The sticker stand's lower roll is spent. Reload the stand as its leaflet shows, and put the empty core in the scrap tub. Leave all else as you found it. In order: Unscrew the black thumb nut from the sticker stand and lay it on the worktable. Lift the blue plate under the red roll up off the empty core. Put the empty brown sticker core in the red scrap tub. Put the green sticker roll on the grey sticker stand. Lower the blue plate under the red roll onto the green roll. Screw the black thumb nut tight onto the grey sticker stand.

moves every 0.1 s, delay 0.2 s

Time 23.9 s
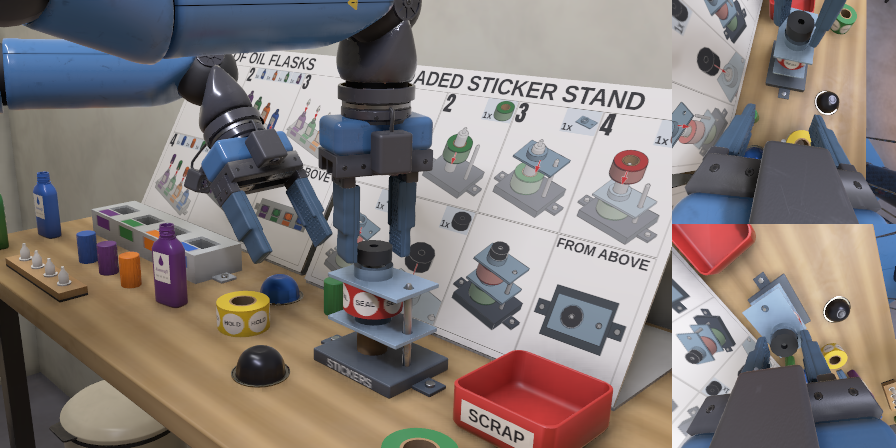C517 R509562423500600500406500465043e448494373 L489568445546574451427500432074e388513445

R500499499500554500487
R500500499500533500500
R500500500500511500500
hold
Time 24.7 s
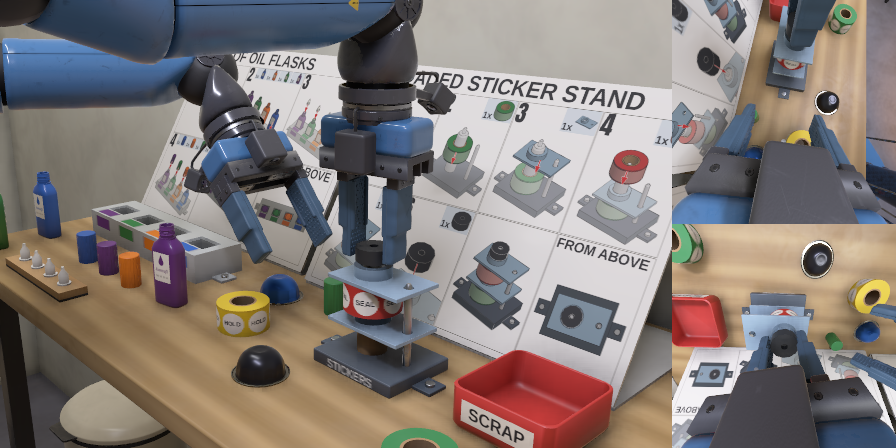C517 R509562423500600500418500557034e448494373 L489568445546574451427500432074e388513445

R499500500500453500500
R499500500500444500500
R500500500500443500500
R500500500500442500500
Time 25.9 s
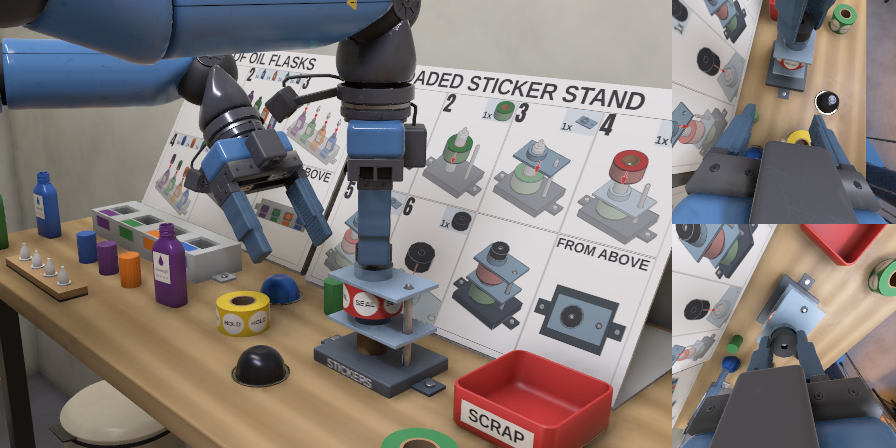C517 R509562423500600500508500400034e448495373 L489568445546574451427500432074e388513445

R499500500500442500500
R499500500500442500500
R499500500500442500500
R500500500500442500500
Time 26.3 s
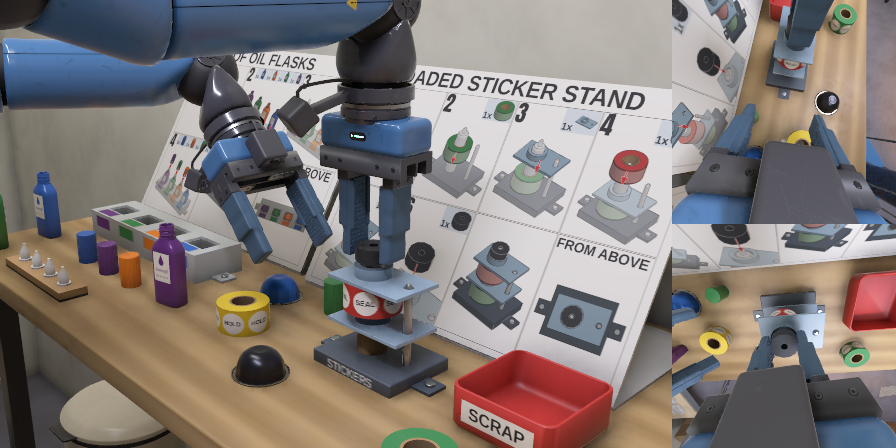C517 R509562423500600500582500443034e448495373 L489568445546574451427500432074e388513445

R500500500500442500500
R500500500500442500500
R500500501500442500500
R499500501500442500500
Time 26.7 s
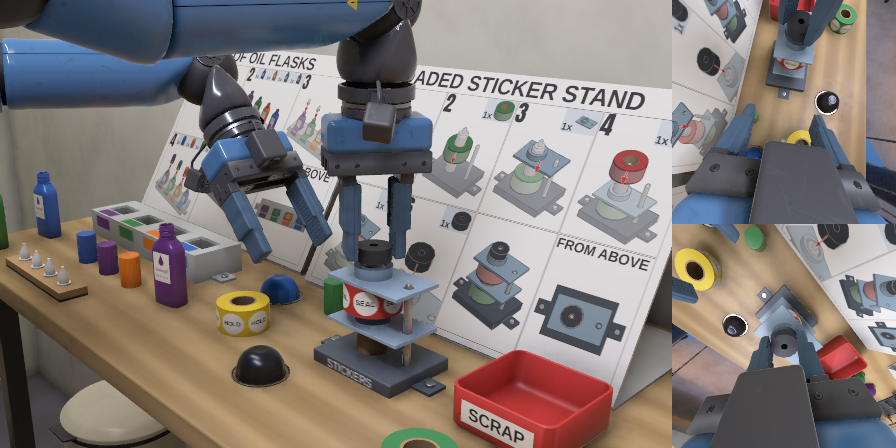C517 R509562423500600500596500527034e448495373 L489568445546574451427500432074e388513445

R499500500500442500500
R499500500500442500500
R499500500500442500500
R499500500500442500500
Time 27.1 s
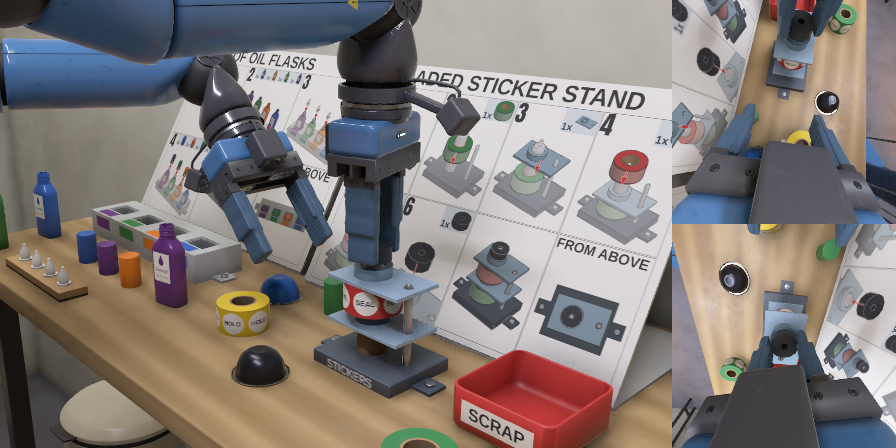C517 R509562423500600500550500587034e448495373 L489568445546574451427500432074e388513445

R499500500500446500514
R499500500500466500509
R499500500500488500500
hold
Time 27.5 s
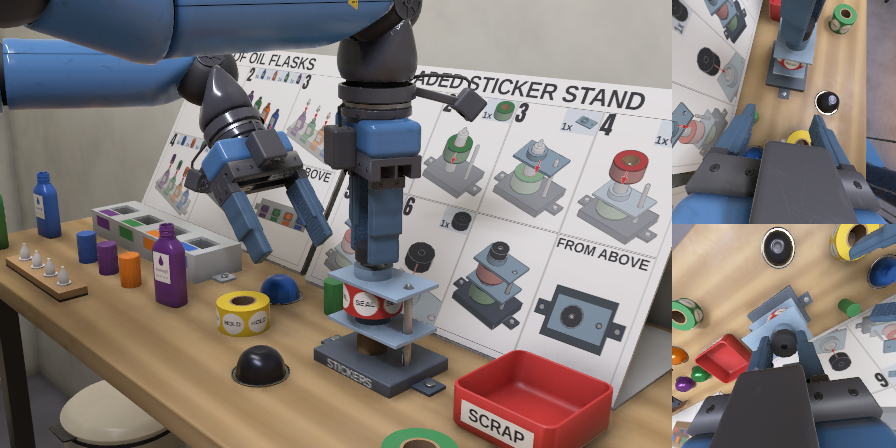C517 R509562423500600500461500592034e448495373 L489568445546574451427500432074e388513445

hold
hold
hold
hold
R501499500500524500500
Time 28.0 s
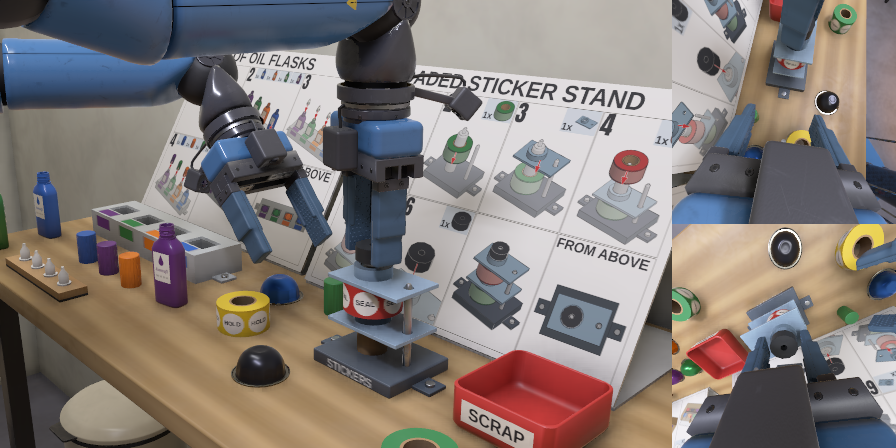C517 R509562423500600500457500590043e448495373 L489568445546574451427500432074e388513445

R501499500500549500500
R500499500500557500500
R499500500500557500500
R499500500500557500500
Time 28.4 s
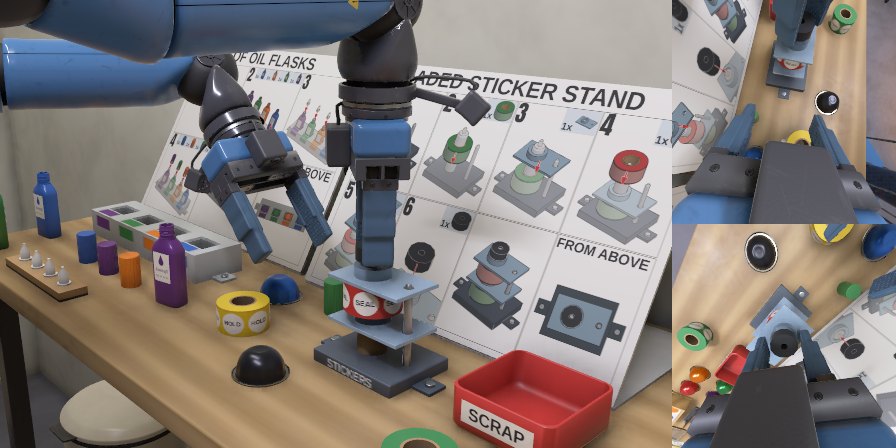C517 R509562423500600500503500600043e448494373 L489568445546574451427500432074e388513445

R500500500500557500500
R500500500500557500500
R500499500500557500500
R500499500500557500500
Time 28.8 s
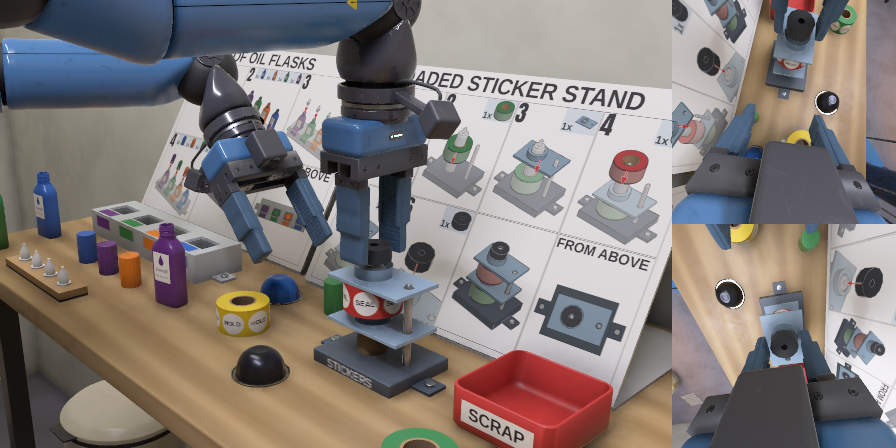C517 R509562423500600500571500571043e448495373 L489568445546574451427500432074e388513445

R500500500500557500500
R500500500500557500500
R500499500500553500484
R499499500500533500500
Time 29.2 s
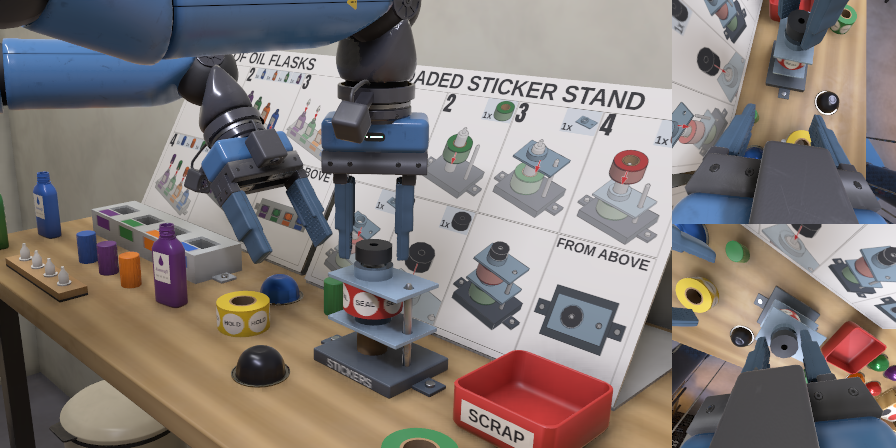C517 R509562423500600500598500480043e448495373 L489568445546574451427500432074e388513445

hold
hold
R500500499
hold
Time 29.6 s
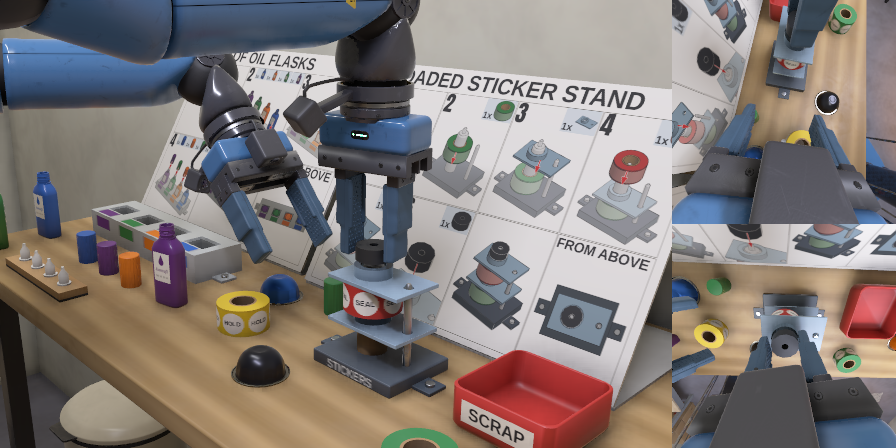C517 R509562423501600500582499443034e447495373 L489568445546574451427500432074e388513445

R500500500500496501500
R499499500500476501500
R499498500500454500490
R499497500500445500500
